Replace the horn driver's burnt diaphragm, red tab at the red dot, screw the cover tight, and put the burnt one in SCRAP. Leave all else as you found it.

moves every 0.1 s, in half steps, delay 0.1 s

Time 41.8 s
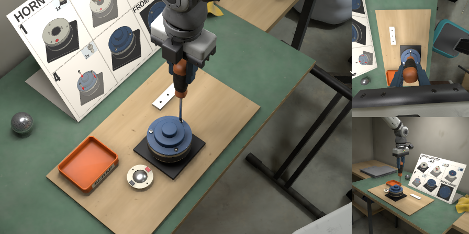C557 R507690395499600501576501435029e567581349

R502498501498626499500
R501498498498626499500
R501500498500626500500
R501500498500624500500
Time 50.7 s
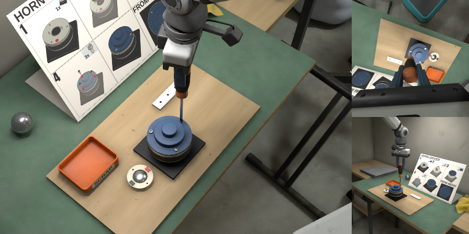C557 R507692395500600501484501401029e567581349

R498506499499372502500
R498506499499372502500
R498506499499372502500
R497506498499372502500
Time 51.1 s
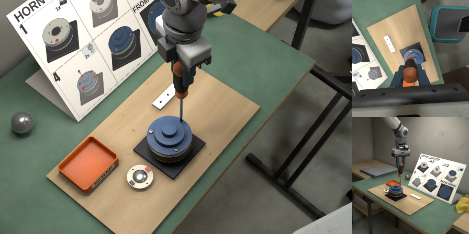C557 R507692395500600501565501424029e566581349

R498506499497372501500
R498506499497372501500
R499506497499372502500
R499504497499380502500
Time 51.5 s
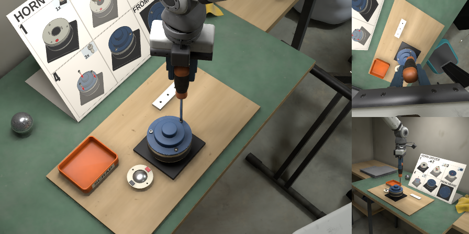C557 R507692396500600500600500500029e566581349

R499496497500420500500
R498490499498472499500
R498488499499540502500
R500492500499592502500
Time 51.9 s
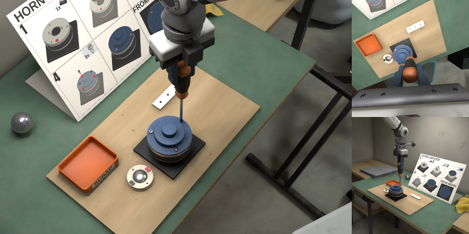C557 R506691396500600500585500553029e567581348

R502498501500620500500
R501500503500626500500
R502500501500626500500
R502498501500626500500
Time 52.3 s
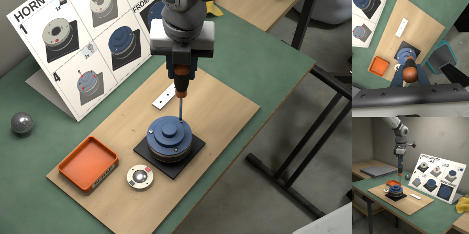C557 R507690396499600500599501483029e567581348

R500498500500626500500
R500500500500626500500
R500500500500624500500
R503498499498624499500
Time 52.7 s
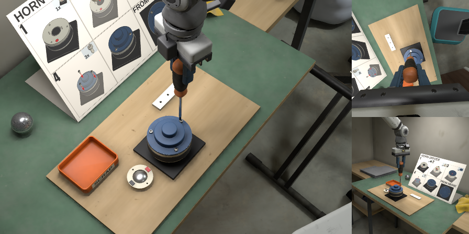C557 R507690395499600501560501420029e567580348

R503498499498626499500
R503500499500626500500
R501500498500626500500
R501498498500626500500
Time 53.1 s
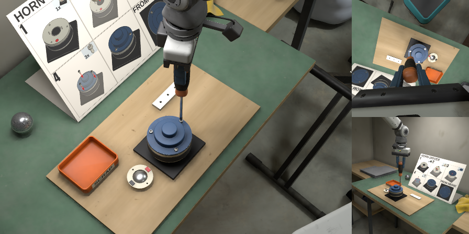C557 R506690395501600500467501405029e567581349

R501498498500626500500
R501500498500626500500
R501500498500626500500
R501500498500626500500
